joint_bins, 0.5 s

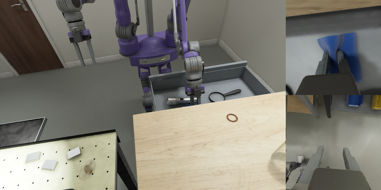R joints 25 -3 87 10 69 -27, 417 -345 309, 26 0 -97, 0 -100 0, 40. L joints -6 32 128 -6 58 8, 577 124 36, 41 3 -91, 0 -100 -3, 17. Torso joints 272. Camera 1061 -115 682, -71 -1 -70, 10 99 -12

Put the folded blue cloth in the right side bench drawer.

128 128 128 128 128 128 129 112 118 112 92 137 149 28 128
